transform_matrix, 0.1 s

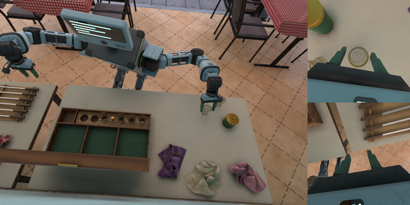R 492 -392 203, 0 0 -100, 29 -96 0, 50. L 237 710 78, 37 19 -91, 45 -89 0, 73. Base. Camera 855 486 1022, -49 -12 -86, -34 94 6
right matrix: 0.956 0.292 -0.004 0.492 0.292 -0.956 0.001 -0.392 -0.003 -0.002 -1.000 0.203; gripper: 0.050
left matrix: 0.810 0.452 0.374 0.237 0.411 -0.892 0.189 0.710 0.419 0.001 -0.908 0.078; gripper: 0.073
base: 0.000 0.000 0.000

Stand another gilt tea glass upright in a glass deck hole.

left matrix: 0.809 0.452 0.376 0.237 0.411 -0.892 0.188 0.710 0.420 0.002 -0.907 0.078; gripper: 0.070
